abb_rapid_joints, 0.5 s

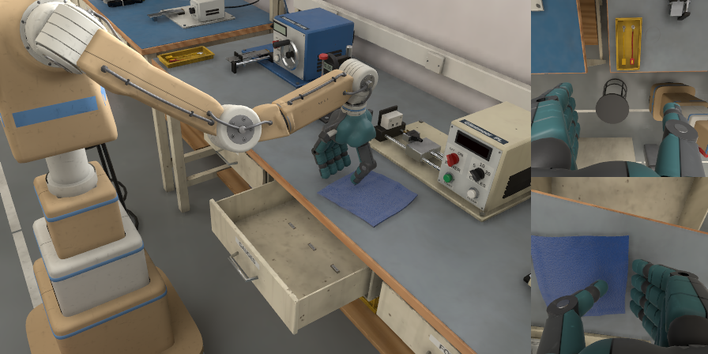R joints 45 26 59 25 -103 -101, 635 -364 189, 0 2 -100, -19 98 2, 42, tips 0 -35 180, 43 33 183, 14 33 183, -14 33 183, -43 33 183. L joints -61 146 45 -8 75 -132, 474 701 461, 3 0 -100, 0 -100 0, 156, tips 0 97 180, 43 -93 183, 14 -93 183, -14 -93 183, -43 -93 183. Torso joints 523. Camera -115 -1193 942, 42 70 -58, 86 -52 0
T_ROB_R: MoveAbsJ [44.5,25.7,58.8,25.1,-102.9,-101.1], vmax, fine, tool0;
T_ROB_R: g_MoveTo 42.0;
T_ROB_R: Set_thumb [0.0,-35.2,180.3];
T_ROB_R: Set_index [42.7,32.6,183.2];
T_ROB_R: Set_middle [14.2,32.6,183.2];
T_ROB_R: Set_ring [-14.2,32.6,183.2];
T_ROB_R: Set_little [-42.7,32.6,183.2];
T_ROB_L: MoveAbsJ [-61.2,146.1,44.6,-8.3,75.1,-132.2], vmax, fine, tool0;
T_ROB_L: g_MoveTo 156.4;
T_ROB_L: Set_thumb [0.0,96.6,180.2];
T_ROB_L: Set_index [42.7,-93.4,183.4];
T_ROB_L: Set_middle [14.2,-93.4,183.4];
T_ROB_L: Set_ring [-14.2,-93.4,183.4];
T_ROB_L: Set_little [-42.7,-93.4,183.4];
Set_torso [522.8];

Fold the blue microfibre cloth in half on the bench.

T_ROB_R: MoveAbsJ [44.4,25.0,57.7,23.9,-101.9,-101.4], vmax, fine, tool0;
T_ROB_R: g_MoveTo 42.2;
T_ROB_R: Set_thumb [0.0,-35.4,180.4];
T_ROB_R: Set_index [42.7,32.7,183.1];
T_ROB_R: Set_middle [14.2,32.7,183.1];
T_ROB_R: Set_ring [-14.2,32.7,183.1];
T_ROB_R: Set_little [-42.7,32.7,183.1];
